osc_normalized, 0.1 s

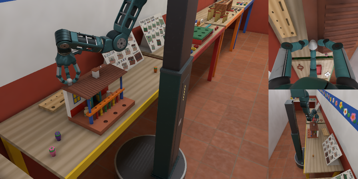R 328 332 239, 0 0 -100, -78 63 0, 31, tips 0 -25 152, 21 12 152, -20 11 152. Base. Camera -396 1035 774, 39 -76 -53, -89 -46 0

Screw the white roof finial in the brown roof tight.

[0.001, -0.003, -0.003, 0.000, 0.000, 0.007, 0.56, 0.000, 0.000, 0.000, 0.000, 0.000, 0.000, 0.000, 0.000, 0.000, 0.000, 0.000, 0.000]
